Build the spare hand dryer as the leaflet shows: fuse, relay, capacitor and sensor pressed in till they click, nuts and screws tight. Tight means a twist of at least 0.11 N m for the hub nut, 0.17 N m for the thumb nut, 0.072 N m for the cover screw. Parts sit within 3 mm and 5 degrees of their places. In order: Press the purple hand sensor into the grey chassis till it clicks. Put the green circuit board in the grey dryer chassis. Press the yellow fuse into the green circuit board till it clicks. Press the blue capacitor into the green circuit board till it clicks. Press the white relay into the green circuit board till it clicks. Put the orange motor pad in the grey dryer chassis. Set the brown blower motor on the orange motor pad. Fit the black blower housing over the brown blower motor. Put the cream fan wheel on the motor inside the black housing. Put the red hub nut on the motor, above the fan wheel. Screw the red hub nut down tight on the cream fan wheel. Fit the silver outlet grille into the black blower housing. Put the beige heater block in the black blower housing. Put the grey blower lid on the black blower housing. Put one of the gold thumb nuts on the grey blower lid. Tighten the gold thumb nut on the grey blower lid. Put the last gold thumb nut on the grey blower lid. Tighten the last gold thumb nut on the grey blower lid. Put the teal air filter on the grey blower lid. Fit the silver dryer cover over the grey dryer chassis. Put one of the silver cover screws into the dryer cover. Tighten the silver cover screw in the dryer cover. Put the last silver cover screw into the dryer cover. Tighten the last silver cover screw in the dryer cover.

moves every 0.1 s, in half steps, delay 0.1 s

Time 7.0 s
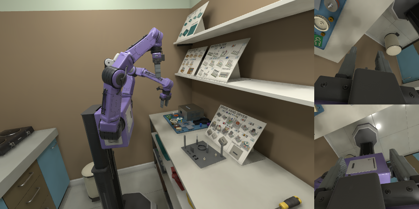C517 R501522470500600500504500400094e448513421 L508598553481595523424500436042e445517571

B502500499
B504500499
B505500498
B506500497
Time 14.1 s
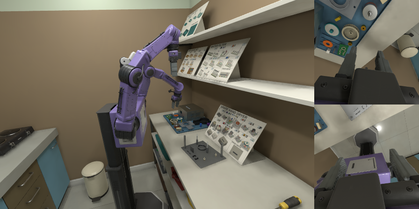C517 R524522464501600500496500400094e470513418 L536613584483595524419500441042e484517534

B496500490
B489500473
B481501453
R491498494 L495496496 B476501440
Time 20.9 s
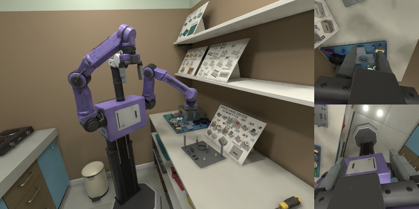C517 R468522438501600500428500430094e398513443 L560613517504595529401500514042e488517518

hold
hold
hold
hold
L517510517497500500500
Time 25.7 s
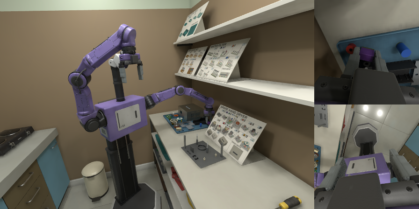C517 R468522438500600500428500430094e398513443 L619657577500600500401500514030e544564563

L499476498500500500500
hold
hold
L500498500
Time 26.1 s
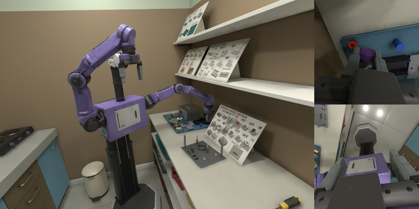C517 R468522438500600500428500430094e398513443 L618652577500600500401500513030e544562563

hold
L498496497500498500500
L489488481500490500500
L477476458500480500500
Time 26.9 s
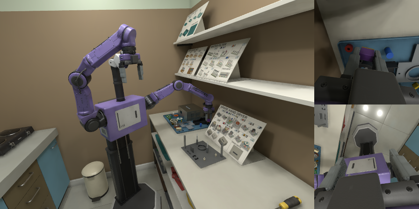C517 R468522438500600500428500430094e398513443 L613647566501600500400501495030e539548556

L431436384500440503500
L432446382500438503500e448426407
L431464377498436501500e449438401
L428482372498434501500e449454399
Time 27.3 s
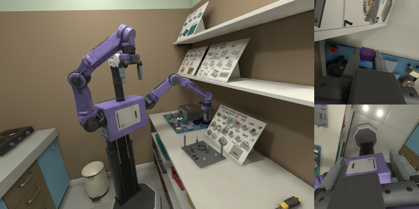C517 R468522438500600500428500430094e398513443 L603637549501600500407501464030e531535542

L426498371498434501500
L425508369500434503500
L427514368500434503500
L427516368500434503500
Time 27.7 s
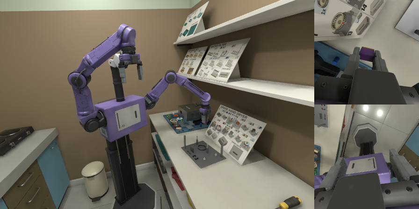C517 R468522438501600500428500430094e398513443 L592636529501600500425501434030e523531527

L427518368498434501500
L425518369498434501500
L426516371500434500500
L426516371500434500500
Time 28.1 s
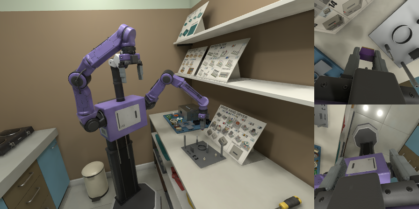C517 R468522438500600500428500430094e398513443 L581639509501600500452500412030e515530513

L426518371500434500500e436518411
L426522371498434501500
L429526371498436501500e449522436
L429530371498436501500e464518457
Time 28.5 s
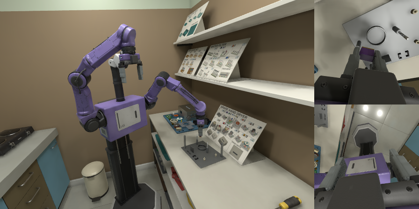C517 R468522438500600500428500430094e398513443 L570641489501600501486501401030e505533500

L430532373498436501500e477516472
L432534379498438501500e488516477
L442542396497446500500e500520480
L453550418499458498500e513524483
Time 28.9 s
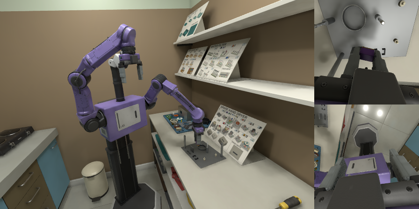C517 R468522438501600500428500430094e398513443 L560646470500600501519501402030e502536495

L469554446500472500500e523526488
L482550468498484501500e523524491
L492534486498492501500e518518494
L498518494e509508499
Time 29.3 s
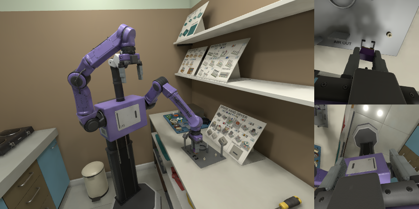C517 R468522438501600500428500430094e398513443 L555655461500600501534500406030e506540493

hold
hold
hold
hold
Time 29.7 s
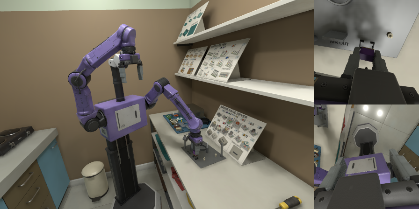C517 R468522438501600500428500430094e398513443 L554656460500600500535500406030e506540493

L501512502
L501524502502500499500
L501534502
L502534499
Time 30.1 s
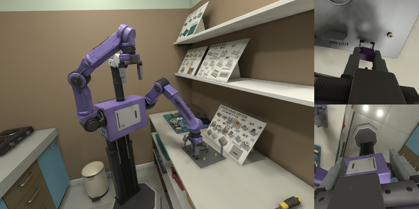C517 R468522438501600500428500430094e398513443 L555658461500600501535501406030e507542492

L500532500
L500526500
L500522500
L500522500500500500500
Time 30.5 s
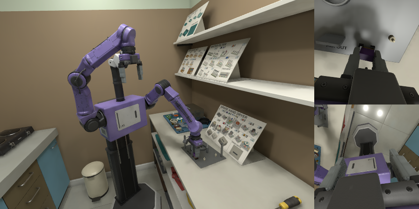C517 R467522438501600500428500430094e398513443 L555661460501600500535500406030e508544492

hold
hold
hold
hold
L501512502
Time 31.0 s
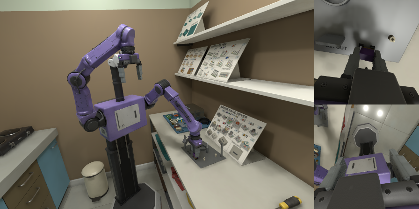C517 R467522438501600500428500430094e398513443 L555661461502600499535499406030e508544492

L504504502
L504502502
hold
L501502502
L500504503
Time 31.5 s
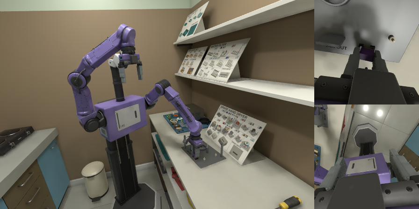C517 R468522438501600500428500430094e398513443 L555661461501600500534500406030e508544492

L497504502
L496504501
hold
L498504497
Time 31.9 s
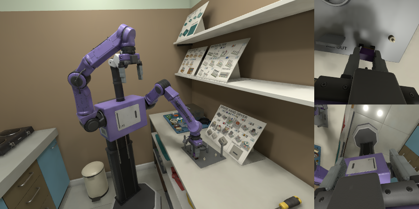C517 R468522438501600500428500430094e398513443 L555661461502600500535499406030e507543492

hold
L500504497
L502504499
L503504500
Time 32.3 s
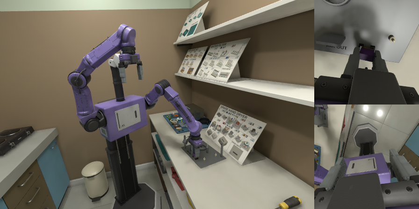C517 R468522438501600500428500430094e398513443 L555661460501600500535500406030e508544492

hold
L500506500
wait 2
L503504500
L504504502
hold
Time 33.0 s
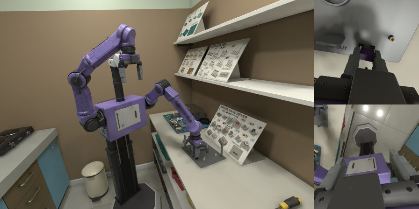C517 R468522438501600500428500430094e398513443 L555661460501600500535500406030e508544492

hold
L502504503
L499504506
L497504502
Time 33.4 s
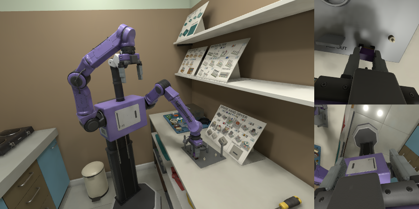C517 R468522438501600500428500430094e398513443 L555661461501600500534500406030e508543492

L494504502
L494504499
L495504496
L499504496
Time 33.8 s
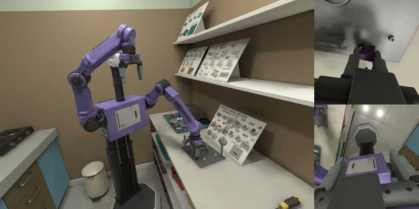C517 R468522438501600500428500430094e398513443 L555661461502600500535500406030e507543492

L502504496
L503504498
L506504501
L503504500
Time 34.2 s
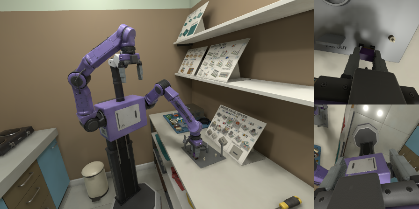C517 R468522438501600500428500430094e398513443 L555661460501600501535500406030e508544492

L500506500
hold
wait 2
L498494501
L498482501
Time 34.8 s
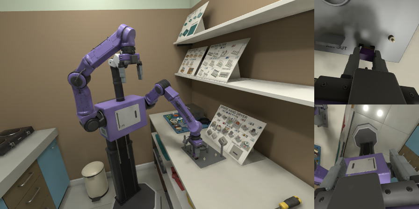C517 R468522438501600500428500430094e398513443 L555661460501600500535500406030e508543492

L498472501
L500466500
L498474501
hold
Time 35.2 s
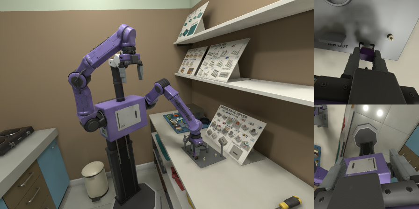C517 R468522438500600500428500430094e398513443 L555657460501600500535500406030e506541493

hold
hold
L502500499
hold
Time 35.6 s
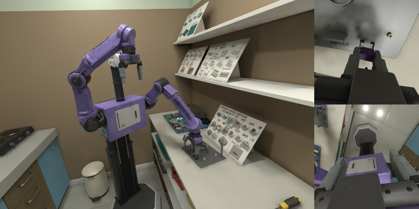C517 R468522438501600500428500430094e398513443 L555656461501600501535500406030e506540493

L500502500
L500512500
L500524500
L500532500
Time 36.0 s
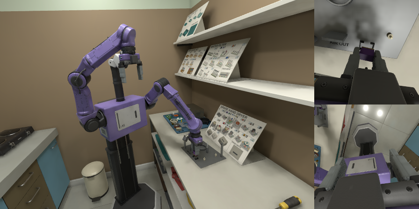C517 R468522438501600500428500430094e398513443 L555657461501600500535500406030e506541493

L500532500
L500530500
L500526500
L500520500
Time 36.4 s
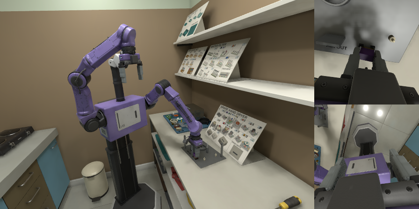C517 R468522438501600500428500430094e398513443 L555661460501600500535500406030e508544492

hold
L500520500
hold
hold
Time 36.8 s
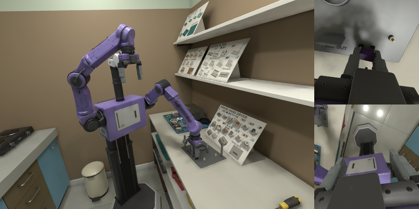C517 R467522438501600500428500430094e398513443 L555661461502600499535499406030e508544492

hold
L503512500
L503504500
L504502502
L503502500503500500500
L501502502
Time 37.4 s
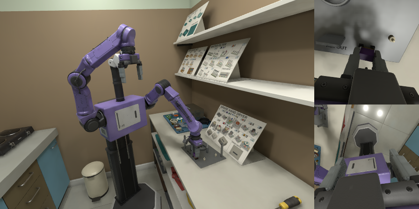C517 R468522438501600500428500430094e398513443 L555661460501600500534500406030e508543492

L500502503
hold
L496502501
L496502498
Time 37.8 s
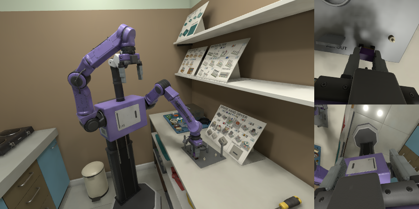C517 R468522438501600500428500430094e398513443 L555661461502600500535500406030e508543492

hold
L499502496
L502502496
L504502499
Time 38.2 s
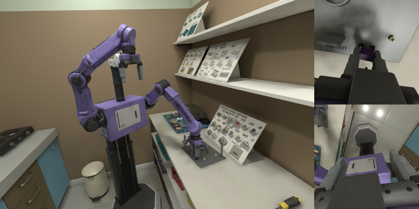C517 R468522438501600500428500430094e398513443 L555661460501600501535500406030e507544492

L504504502
L503504500
L500506500
hold
hold
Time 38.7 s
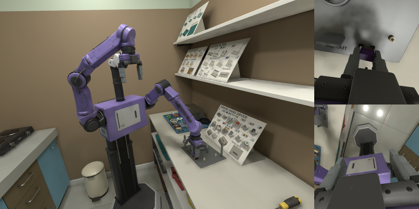C517 R468522438501600500428500430094e398513443 L555661460502600500535500406030e508544492

hold
L503504500
L504502502
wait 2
L502502503
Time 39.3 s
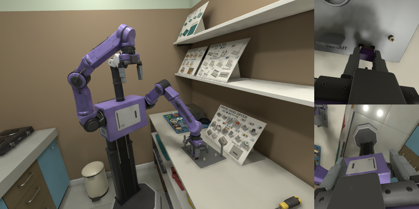C517 R468522438501600500428500430094e398513443 L555661461501600500534500406030e508544492

L499502506
L498502504
L494504502
L493502497
L496502495
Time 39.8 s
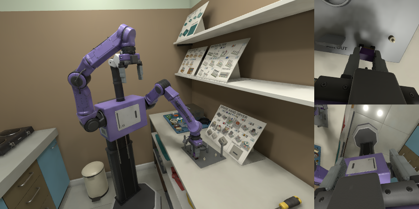C517 R468522438501600500428500430094e398513443 L555661461502600500535500406030e507543492

L498502494
L504502495
L505502496
L506504501
